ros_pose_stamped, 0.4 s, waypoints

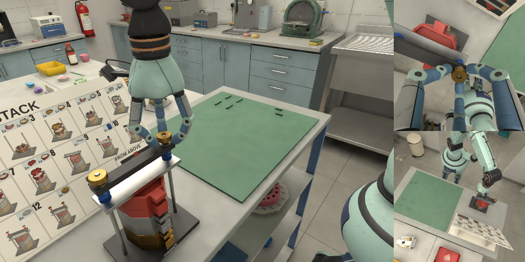R 361 355 228, 0 0 -100, -10 -100 0, 30, tips 0 -23 146, 20 11 146, -20 12 146. Base. Camera 49 588 476, 59 -61 -53, -74 -67 -5
pose: {position: {x: 0.3612, y: 0.3553, z: 0.2283}, orientation: {x: -0.999, y: 0.049, z: -0.001, w: 0.000}}
gripper: {position: 0.0303}
thumb: {thumb_x: 0.0000, thumb_y: -0.0234, thumb_z: 0.1463}
index: {index_x: 0.0201, index_y: 0.0107, index_z: 0.1460}
middle: {middle_x: -0.0203, middle_y: 0.0116, middle_z: 0.1462}
base: {forward: 0.0000, left: 0.0000, turn_left: 0.000}

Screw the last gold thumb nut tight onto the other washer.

pose: {position: {x: 0.3612, y: 0.3553, z: 0.2283}, orientation: {x: -0.926, y: -0.378, z: -0.001, w: 0.000}}
gripper: {position: 0.0326}
thumb: {thumb_x: 0.0000, thumb_y: -0.0244, thumb_z: 0.1463}
index: {index_x: 0.0211, index_y: 0.0117, index_z: 0.1460}
middle: {middle_x: -0.0210, middle_y: 0.0123, middle_z: 0.1462}
base: {forward: -0.0002, left: 0.0000, turn_left: 0.000}
